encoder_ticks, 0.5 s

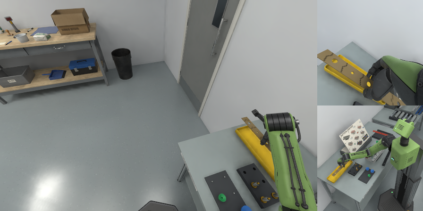R joints 16 35 102 -105 60, 484 -439 1035, -6 -2 -100, 40 -92 0, 30, tips 15 24 124, 24 69 126, 6 69 125, -10 43 55. Torso joints 844. Base. Camera 127 13 1597, 66 11 -74, 17 -99 0
2232,2443,3212,858,2728,30,15,24,124,24,69,126,6,69,125,-10,43,55,844,0,0,2048

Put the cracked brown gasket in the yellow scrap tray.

2267,2465,3005,1006,2731,15,16,34,122,23,63,125,6,64,124,-10,43,55,844,0,0,2048
